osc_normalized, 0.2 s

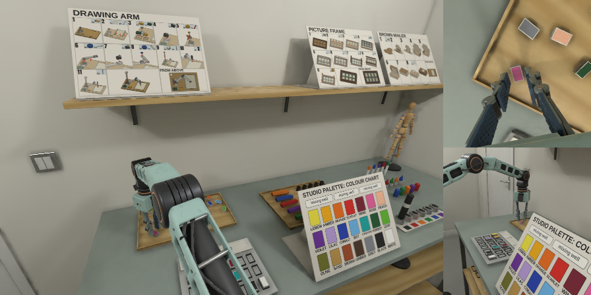R 683 170 48, -1 0 -100, 73 -68 0, 29. Base. Camera 8 105 667, 87 -30 -39, -33 -95 0

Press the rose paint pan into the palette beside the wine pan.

[0.006, 0.002, -0.051, -0.002, 0.005, 0.008, 0.58, 0.000, 0.000, 0.000]
